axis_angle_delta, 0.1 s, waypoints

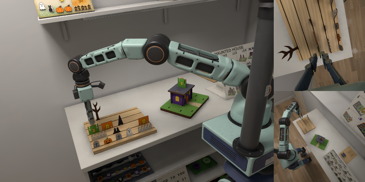R 466 525 110, 0 0 -100, -100 3 0, 20. Base. Camera -417 626 650, 83 -33 -44, -41 -90 -10

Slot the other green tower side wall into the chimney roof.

position: 0.0 0.0 -0.1; rotation: 0.12 0.24 0.96 0.7
base: 0.0 0.1 0.0
